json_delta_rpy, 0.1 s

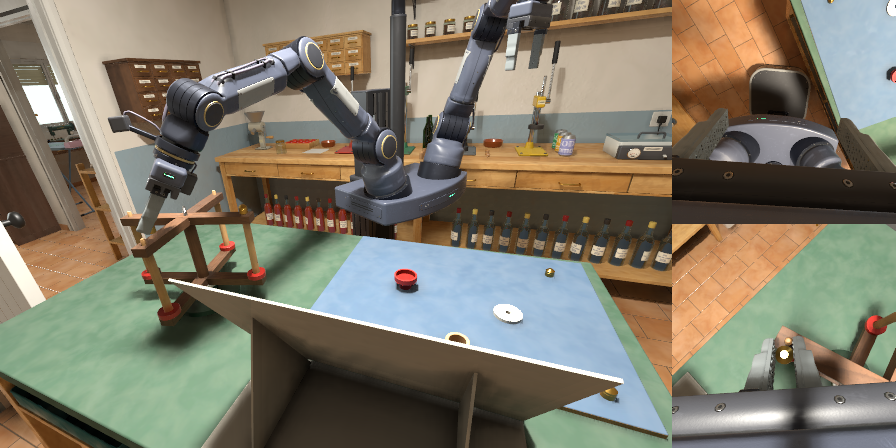R 164 -857 260, -12 -56 -82, -98 20 0, 17. L 378 -9 469, 0 0 -100, 0 -100 0, 110. Base. Camera 766 -880 459, -74 53 -42, 61 79 -7

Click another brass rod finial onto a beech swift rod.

{"right": {"position": {"x": -0.6, "y": 0.2, "z": 0.2}, "grip": 0.00}}
